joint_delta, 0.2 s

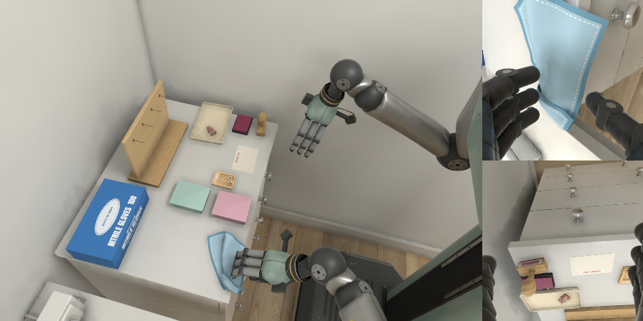R joints -12 -1 4 131 2 -104 -97, 419 -259 927, 25 0 -97, 0 100 0, 126, tips 0 -75 145, 23 74 147, 0 74 147, -23 74 147. L joints 16 43 -75 112 38 -59 46, 485 162 833, 70 1 -71, -71 -1 -70, 44, tips 0 31 145, 23 -30 147, 0 -30 146, -23 -30 147. Torso joints 839. Camera 453 456 1714, 12 -57 -81, -97 -26 4

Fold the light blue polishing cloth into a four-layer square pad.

L491482545471408495550504t500503500i500497500m500499500r500499500
